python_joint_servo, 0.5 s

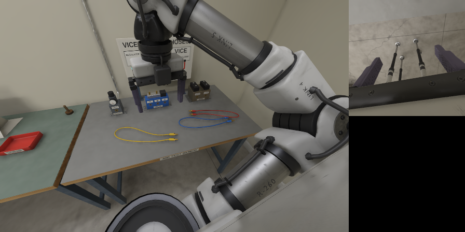R joints 87 112 -45 116 -46 115 -131, 509 -101 414, 0 0 -100, 0 -100 0, 110. Torso joints 641. Base. Head -23 44. Camera 245 -30 617, 67 -28 -69, -39 -92 0
arm.servo_j([1.519, 1.961, -0.781, 2.021, -0.804, 2.010, -2.295])
arm.gripper.move(0.110)
torso.move(0.641)
base.move(0.000, 0.000, 0.000)
head.move(-0.401, 0.762)

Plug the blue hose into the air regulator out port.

arm.servo_j([1.519, 1.960, -0.782, 2.020, -0.805, 2.010, -2.296])
base.move(0.037, -0.066, -0.046)
